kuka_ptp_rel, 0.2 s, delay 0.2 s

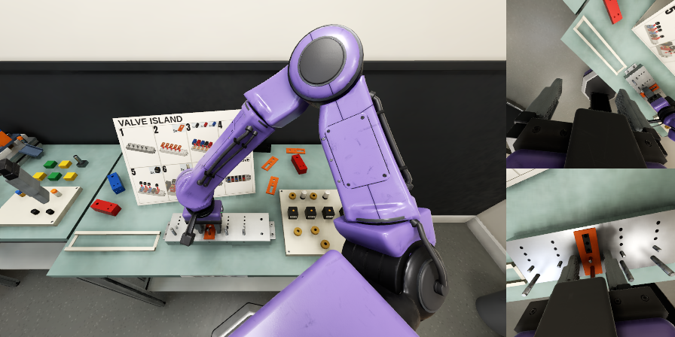R joints 134 13 38 118 -44 -49 117, 399 -79 44, 0 0 -100, -56 -83 0, 44. L joints 162 4 7 90 19 -87 32, 513 225 295, 0 0 -100, 0 -100 0, 94. Torso joints 713. Base. Head -34 49. Camera 114 -44 606, 55 -37 -75, -56 -83 0

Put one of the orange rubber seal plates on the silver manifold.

R: PTP_REL {A1 3.17, A2 1.85, A3 1.44, A4 0.89, A5 3.71, A6 -3.44, A7 -1.22}
R: GRIP(43.8)
L: PTP_REL {A1 0.36, A2 0.02, A3 0.00, A4 0.37, A5 -0.04, A6 0.11, A7 -0.01}
